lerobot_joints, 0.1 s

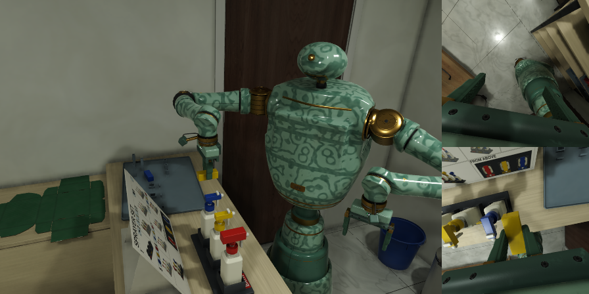R joints 92 57 -82 119 132 -118 138, 398 -247 1107, -1 -1 -100, -58 -82 1, 27. L joints 45 74 -60 143 102 -108 101, 269 282 991, 0 0 -100, 0 -100 0, 110. Torso joints 411. Base. Camera 1215 376 1694, -74 -52 -42, -58 82 1
{"right_j1.pos": 91.5, "right_j2.pos": 56.6, "right_j3.pos": -82.4, "right_j4.pos": 119.1, "right_j5.pos": 131.6, "right_j6.pos": -118.4, "right_j7.pos": 137.7, "right_grip.pos": 25, "left_j1.pos": 44.5, "left_j2.pos": 73.8, "left_j3.pos": -60.4, "left_j4.pos": 143.3, "left_j5.pos": 102.4, "left_j6.pos": -108.1, "left_j7.pos": 100.8, "left_grip.pos": 100, "t1.pos": 410.8, "forward.pos": 0.0, "left.pos": 0.0, "turn_left.pos": 0.0}

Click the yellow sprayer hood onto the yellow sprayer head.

{"right_j1.pos": 92.8, "right_j2.pos": 46.6, "right_j3.pos": -83.1, "right_j4.pos": 110.2, "right_j5.pos": 131.0, "right_j6.pos": -118.0, "right_j7.pos": 138.7, "right_grip.pos": 0, "left_j1.pos": 44.5, "left_j2.pos": 73.9, "left_j3.pos": -60.4, "left_j4.pos": 143.3, "left_j5.pos": 102.4, "left_j6.pos": -108.0, "left_j7.pos": 100.7, "left_grip.pos": 100, "t1.pos": 410.8, "forward.pos": -0.1, "left.pos": 0.1, "turn_left.pos": 0.0}
